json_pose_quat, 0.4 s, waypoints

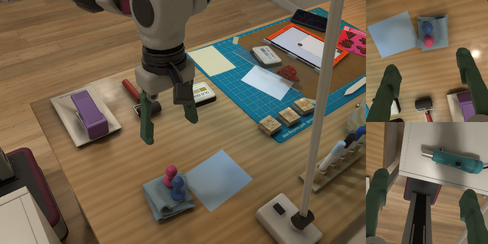R 510 89 1043, 0 0 -100, 0 -100 0, 100. L 521 433 957, 21 0 -98, 0 -100 -1, 80. Camera 800 224 1357, -51 43 -75, 57 82 9
{"right": {"position": [0.510, 0.089, 1.043], "rotation": [0.000, 1.000, 0.000, 0.000], "gripper": 0.100}, "left": {"position": [0.521, 0.433, 0.957], "rotation": [0.003, -0.994, 0.002, -0.105], "gripper": 0.080}}

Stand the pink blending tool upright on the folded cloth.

{"done": true}
